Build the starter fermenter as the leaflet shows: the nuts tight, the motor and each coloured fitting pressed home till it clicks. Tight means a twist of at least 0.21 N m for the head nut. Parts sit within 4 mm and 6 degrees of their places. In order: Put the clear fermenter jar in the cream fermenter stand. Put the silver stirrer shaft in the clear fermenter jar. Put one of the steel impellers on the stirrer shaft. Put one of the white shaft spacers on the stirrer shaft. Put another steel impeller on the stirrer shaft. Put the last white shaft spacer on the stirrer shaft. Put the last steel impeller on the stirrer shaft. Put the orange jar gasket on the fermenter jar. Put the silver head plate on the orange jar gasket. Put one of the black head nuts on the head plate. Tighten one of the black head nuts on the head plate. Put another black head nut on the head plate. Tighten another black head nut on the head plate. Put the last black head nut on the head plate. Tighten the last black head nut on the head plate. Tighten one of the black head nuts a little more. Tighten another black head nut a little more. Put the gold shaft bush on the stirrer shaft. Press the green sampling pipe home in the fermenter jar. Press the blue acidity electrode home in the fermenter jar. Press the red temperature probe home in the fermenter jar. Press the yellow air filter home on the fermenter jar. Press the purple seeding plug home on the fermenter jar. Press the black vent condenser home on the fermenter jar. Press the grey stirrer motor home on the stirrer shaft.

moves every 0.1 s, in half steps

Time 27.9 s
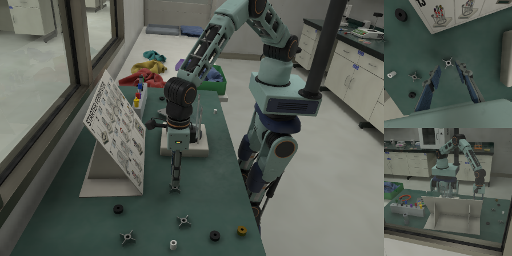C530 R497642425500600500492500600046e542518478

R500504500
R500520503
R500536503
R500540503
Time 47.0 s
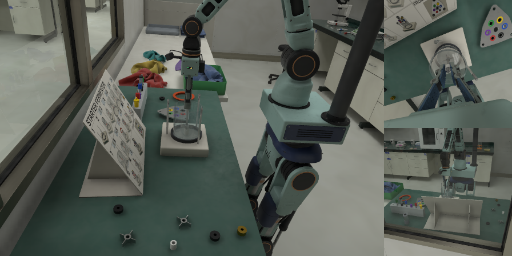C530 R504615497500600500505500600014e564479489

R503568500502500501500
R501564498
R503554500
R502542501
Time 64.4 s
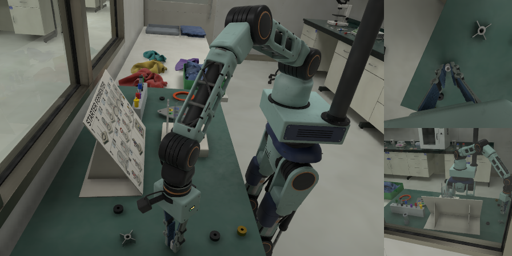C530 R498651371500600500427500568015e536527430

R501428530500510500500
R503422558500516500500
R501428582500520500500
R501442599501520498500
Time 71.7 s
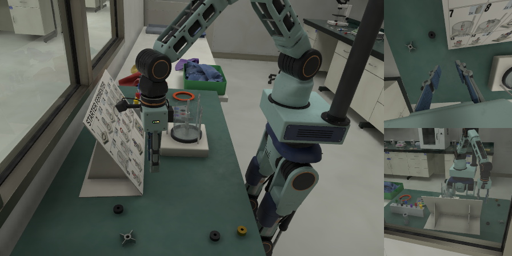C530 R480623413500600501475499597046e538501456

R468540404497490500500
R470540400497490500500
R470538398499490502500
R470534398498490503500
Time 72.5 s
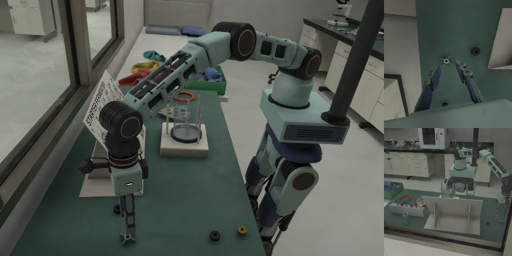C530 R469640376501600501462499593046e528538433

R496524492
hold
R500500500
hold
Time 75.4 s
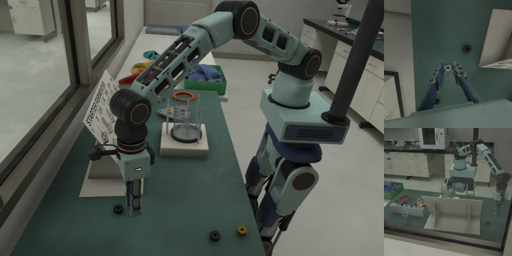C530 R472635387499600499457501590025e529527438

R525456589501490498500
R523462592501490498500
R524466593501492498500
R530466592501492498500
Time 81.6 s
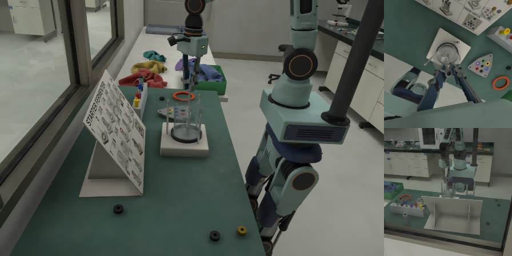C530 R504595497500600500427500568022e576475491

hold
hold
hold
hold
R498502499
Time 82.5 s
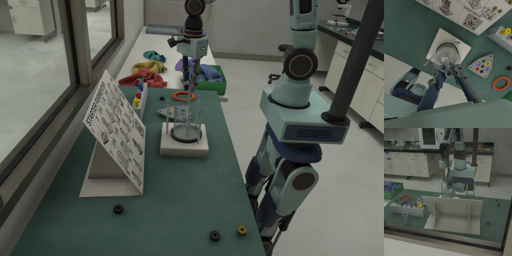C530 R504597497500600500427500568022e575475491

R500506500
R500508500
R499512502
R499514502
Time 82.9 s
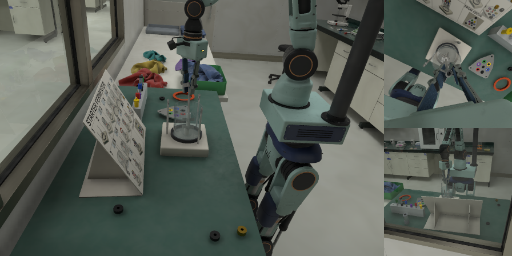C530 R504599497500600500427500568022e574475491

R500514500
R501514498
R500516497
R498514499
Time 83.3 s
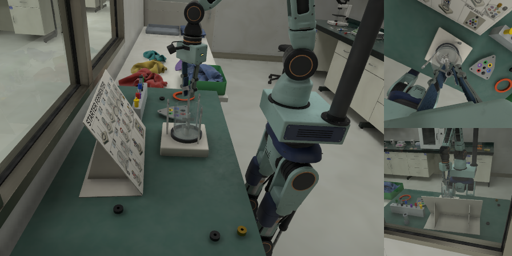C530 R504602497500600500427500568022e572476492

R500514500
R500512500
R500512500
R500512500
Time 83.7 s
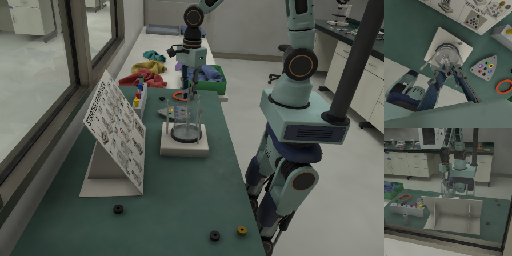C530 R504605497500600500427500568022e570477492

hold
hold
hold
hold
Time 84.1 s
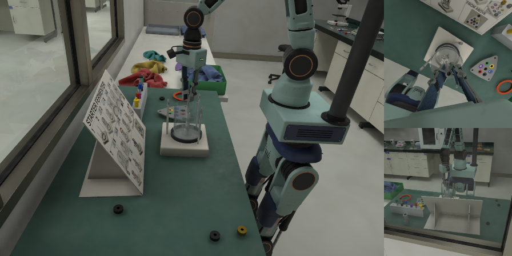C530 R504606497500600500427500568022e569477492

R500500500502500501500
R502500501502500504500
R504498501504500505500
R506498499504498505500
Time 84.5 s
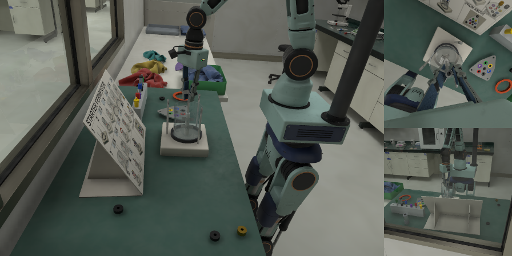C530 R505606497497600502427497568022e571476491

R504500498
R503500500503500502500
R503500500
hold
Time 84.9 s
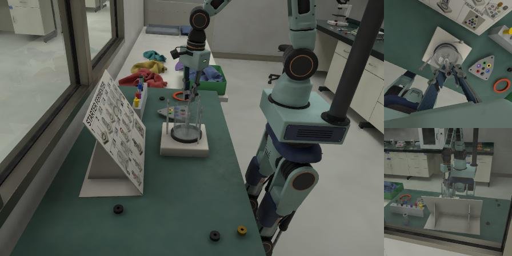C530 R505606497495600503427494568022e573476491

hold
hold
R500504500
R500508500
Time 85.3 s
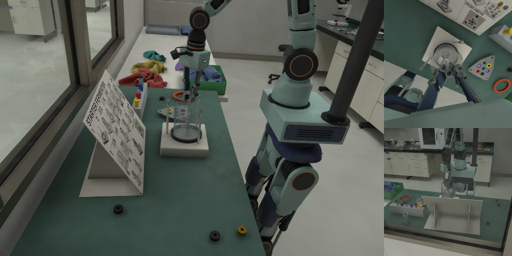C530 R505606497495600503427494568022e572476491

R500508500
R500506500
R502506501
R502508501
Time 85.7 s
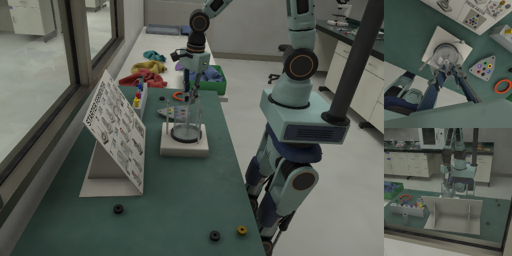C530 R505608497495600503427494568022e571476491

R500510500
R500512500
R500512500
R500512500
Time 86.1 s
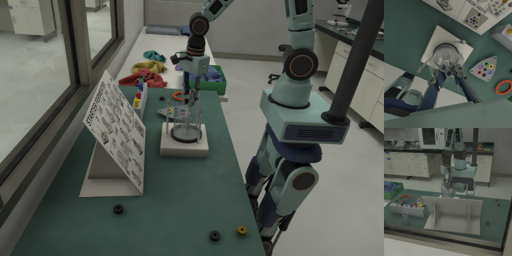C530 R505611497495600503427494568022e569477491

R500514500
R500516500
R500514500
R500512500499500502500
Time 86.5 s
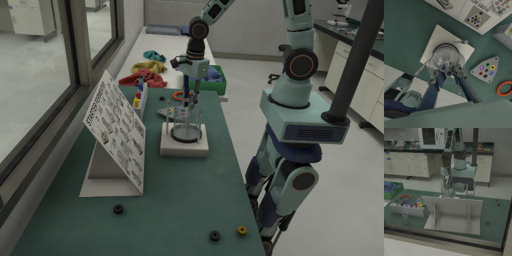C530 R505614497495600503427494568022e567478492

hold
hold
R499502502500500500515
R500502500500500500506
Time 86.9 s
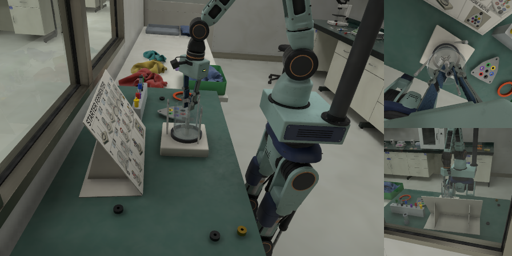C530 R505614497495600503427494568026e566478492

R500502500
hold
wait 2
R500502500500500500516
hold
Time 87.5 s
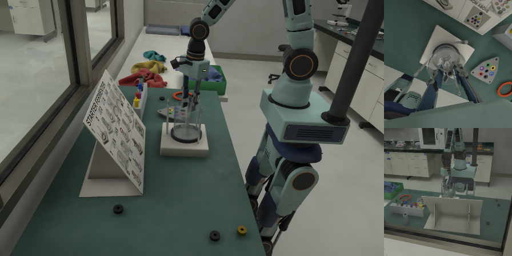C530 R505614497494600503427494568030e566478492

hold
hold
hold
hold
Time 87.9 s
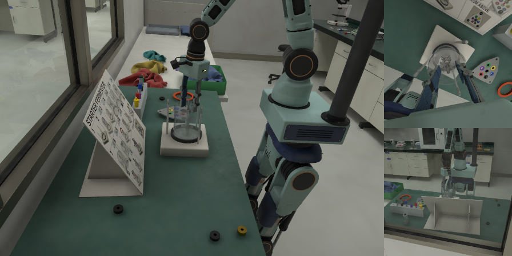C530 R505614497495600503427494568046e566478492

R500498500500500497500
R499492502494500491500
R498488503488500486500
R497488505484500484500
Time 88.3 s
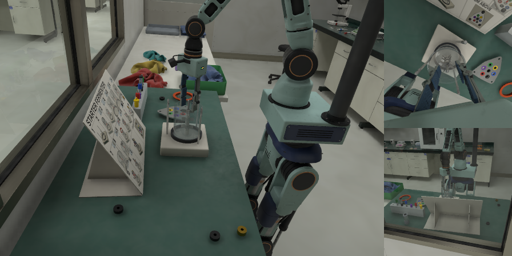C530 R505613497500600498427501568046e564479494

R495486504483500483500
R496484502481500482500
R498484503481502482500
R498484503483502483500
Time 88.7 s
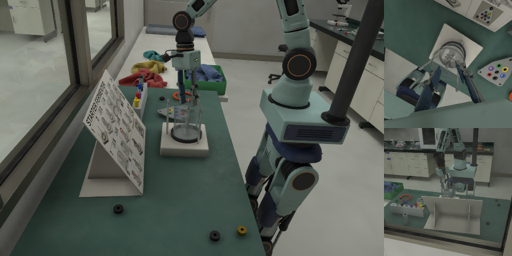C530 R504610498513598485429520567046e559482499

R496484502484500484500
R496488502488500486500
R497494500491500491500
R498496499495500497500
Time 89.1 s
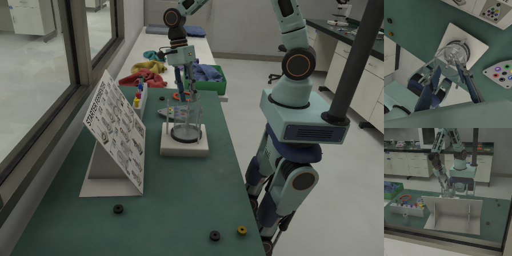C530 R503607498523594476431533565046e554485503

hold
hold
R498476503
R499454512501502498500
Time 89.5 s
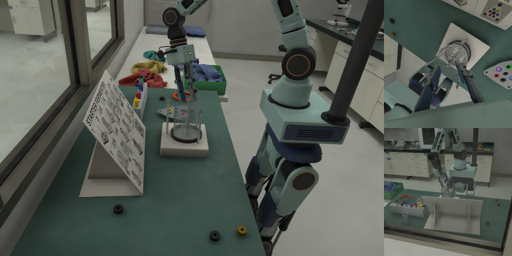C530 R503605498523594475431534564046e555484503

R501460543506508499500
R500482579509516501540
R498508599509520501540
R497528604510522500540
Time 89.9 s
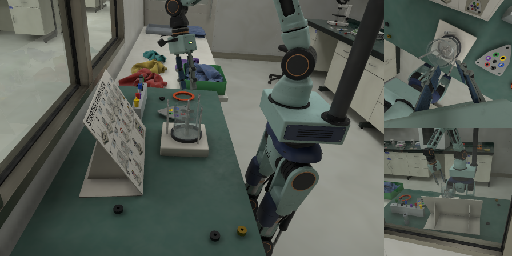C530 R503600513520595478438530573054e557483505

R499540605512522501540
R499542605513520502540
R498542606512520504540
R495544607512522504540
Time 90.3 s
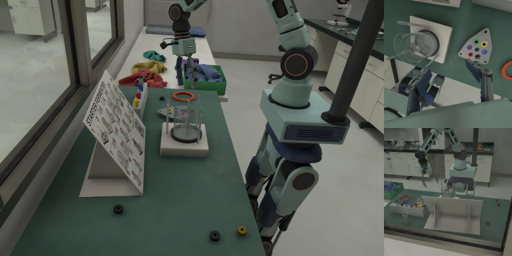C530 R503609536516597482451523584108e553488513

R491546602510524503530
R489546598510522503500
R491546602512522504500
R493544603511522505500
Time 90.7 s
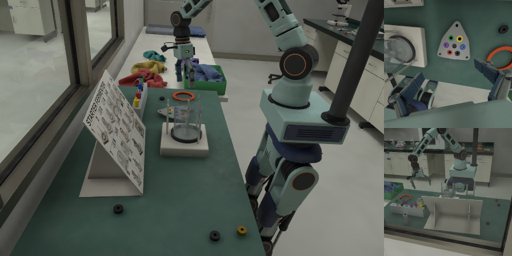C530 R501619558512598487466516592138e547496523

R496544605511522505500
R496544603511522505500
R497542601510522507500
R496542603510522507500
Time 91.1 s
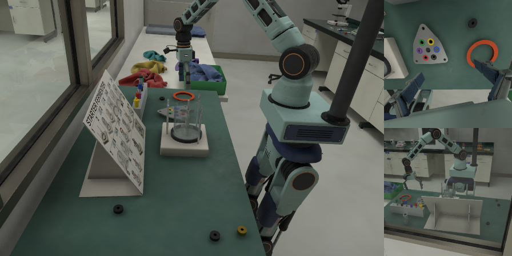C530 R501629581507599492481509598138e543507534

R497540601510522507500
R497542601510522507500
R500546593510522507500
R501550582508520506500
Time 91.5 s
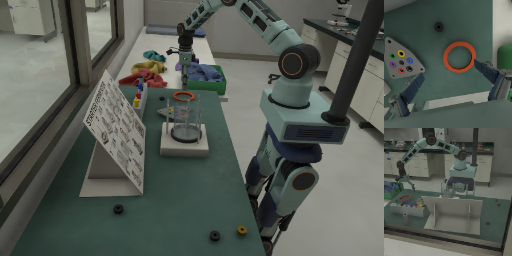C530 R501638602502600497498503600138e542520545

R501548554507514505500
R499542529505508503500
R497524510
hold
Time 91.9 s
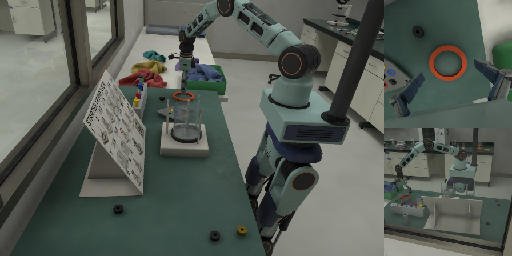C530 R501647611500600499505501600138e541528550

R500500500
hold
R500504500
R497520500
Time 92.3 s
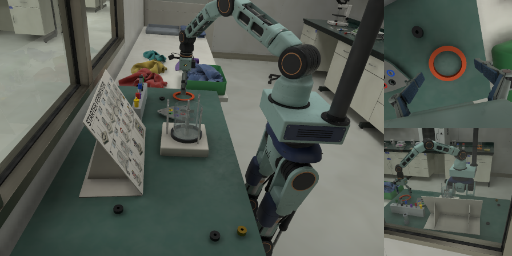C530 R501647611500600500505500600138e541528550

R497536500
R499538502
R502530501
R501522498
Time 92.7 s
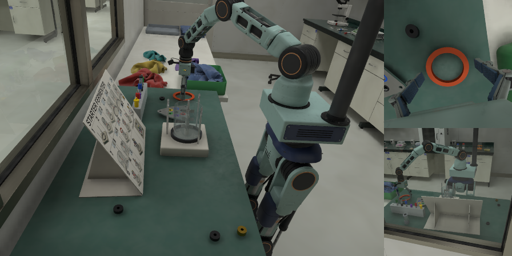C530 R501654611500600500505500600138e540533551

R501516498
hold
hold
hold
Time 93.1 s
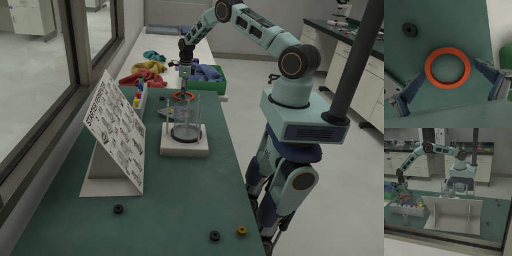C530 R501656611500600500505500600138e540534552

R500500500500500500467
hold
hold
hold
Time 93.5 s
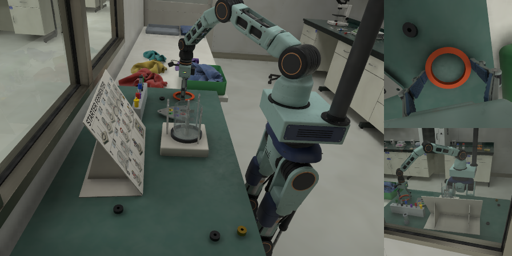C530 R501656610500600500505500600119e540534552

hold
hold
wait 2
R498478499
R498454496
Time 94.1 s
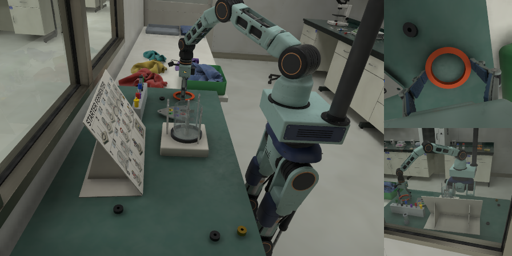C530 R501655611500600500505500600118e540533551

R498428486
R497412473
R498406454
R501412437
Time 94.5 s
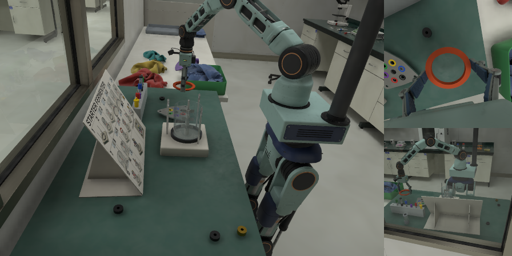C530 R500637605499600501505499600118e542518544

R504428422
R505440413
R506448406
R506450401
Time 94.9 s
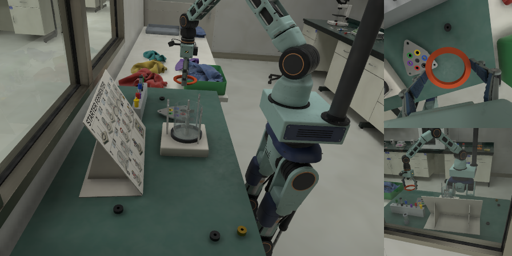C530 R501623586499600501505499600118e547501530

R505456403
R505460403
R506466399
R507468394
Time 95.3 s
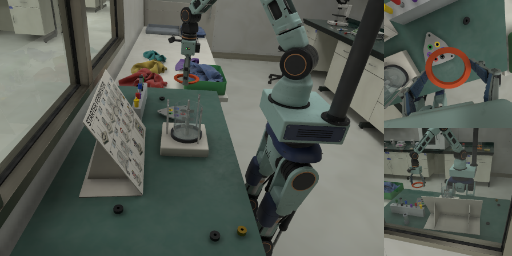C530 R502614565499600501505499600118e553489516

R503470396
R500472400
R501472398
R503472396
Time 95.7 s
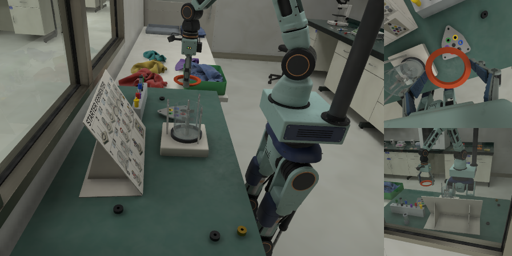C530 R503607542499600501505499600118e560482504

R504472395
R504474395
R503470396
R503468396
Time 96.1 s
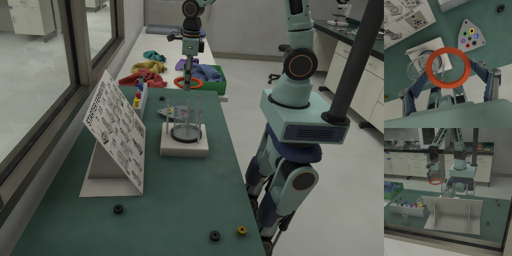C530 R503601519499600501505499600118e569477494

R504476395
R505492403
R503526426
R501554457
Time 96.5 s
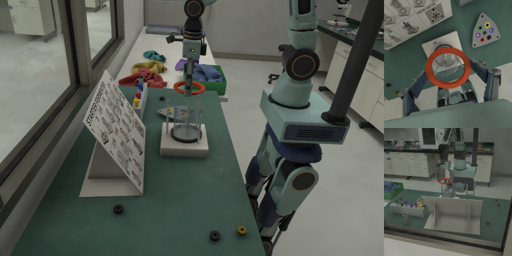C530 R504600499500600501505499600118e573476489

R501558481
R502542494
R503522500
hold
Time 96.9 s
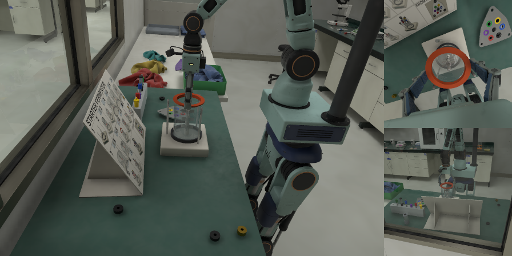C530 R505609496500600500505500600118e567478489

R500500500
hold
R500502500
R499510502
R497518500
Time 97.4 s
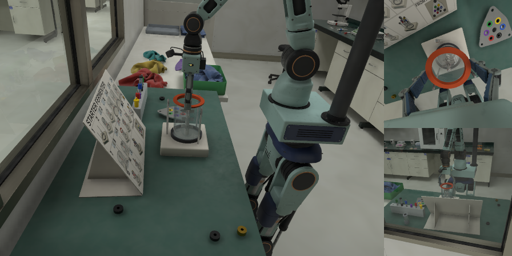C530 R505610496500600500505500600118e566478489

R497518500
R498516499
R501514498
R503514500
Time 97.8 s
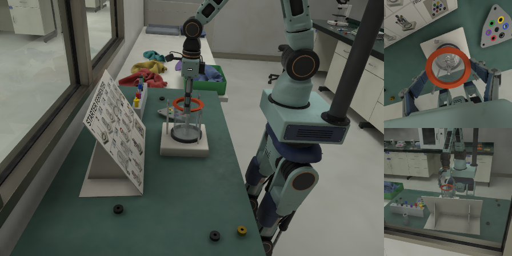C530 R504614496500600500505500600118e563479490

R502510501
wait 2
R500502500
R500498500
R500496500
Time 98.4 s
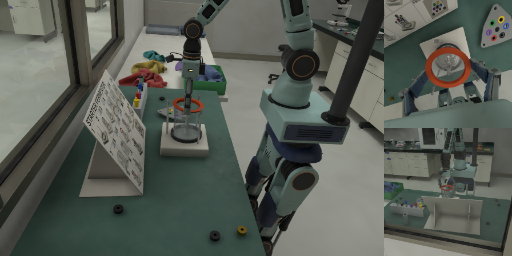C530 R505615496500600500505500600118e563479490

R499494502
R502498501
R503502502
hold
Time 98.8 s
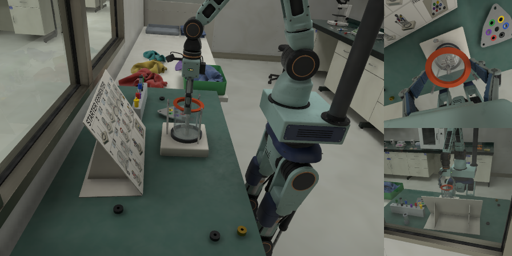C530 R505614496500600500505500600118e563479490

R502502501
R500504500500500497500
R500506500497500493500
R500506500497500493500
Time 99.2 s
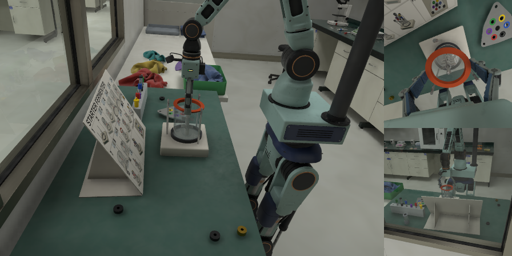C530 R505615497502600499505501600118e562480490

R500504500497500493500
hold
R500502500
hold
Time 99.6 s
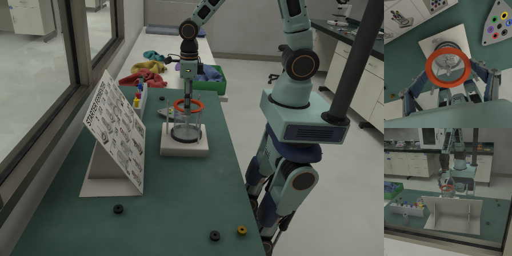C530 R505616497505600498505502600118e560480491

hold
R500502500500500500519
hold
R500500500
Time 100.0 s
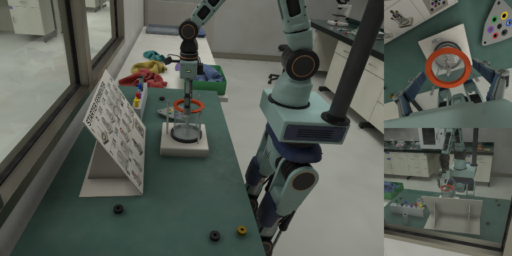C530 R505616497505600498505501600136e559480490

hold
hold
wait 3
R500478500
R500452503
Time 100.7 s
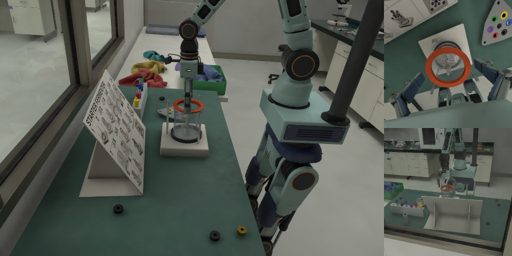C530 R505614497505600498505502600137e561480490

R496434512
R491434526
R484458557500498500500
R479486588502498501500
